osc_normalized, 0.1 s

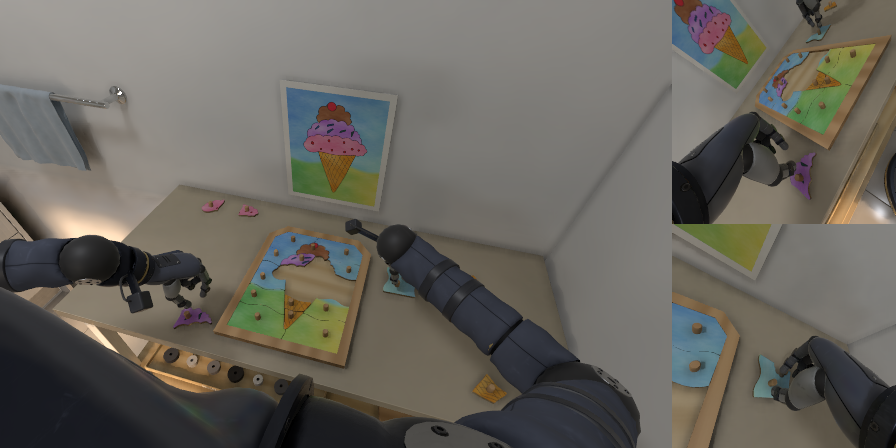R 572 -214 48, -1 0 -100, 94 -35 0, 11, tips 15 28 125, 15 66 126, 7 44 74, -10 40 66, -22 40 59. L 376 186 73, 1 0 -100, -88 48 -1, 9, tips 15 -30 125, 15 -64 125, 6 -44 74, -10 -40 66, -21 -40 59. Base. Camera 62 -170 656, 71 16 -68, 25 -97 4

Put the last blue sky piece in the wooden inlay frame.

[0.000, 0.000, 0.000, 0.000, 0.000, 0.000, 0.77, 0.000, 0.000, 0.000, 0.000, 0.000, 0.000, 0.000, 0.000, 0.000, 0.000, 0.000, 0.000, 0.000, 0.000, 0.000, -0.021, 0.051, -0.036, 0.000, 0.003, -0.007, 0.81, 0.000, 0.000, 0.000, 0.000, 0.000, 0.000, 0.000, 0.000, 0.000, 0.000, 0.000, 0.000, 0.000, 0.000, 0.000, 0.000, 0.000, 0.000]
